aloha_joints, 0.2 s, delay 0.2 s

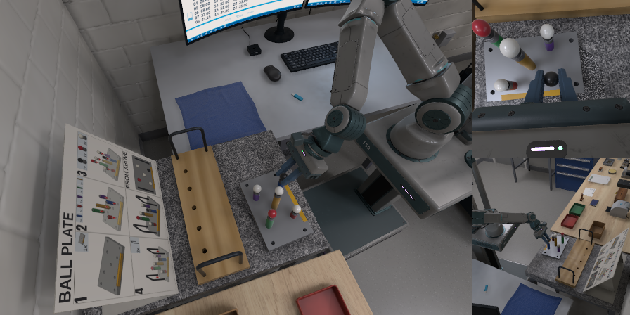R joints 68 52 85 131 79 -51 81, 546 -34 1005, 57 -4 -82, -7 -100 0, 21. Torso joints 550. Camera 793 221 1643, -20 -49 -85, -92 40 -2
[1.191, 0.913, 1.490, 2.290, 1.377, -0.881, 1.406, 0.19, 0.550]

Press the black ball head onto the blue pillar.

[1.191, 0.907, 1.493, 2.284, 1.403, -0.881, 1.388, 0.31, 0.549]
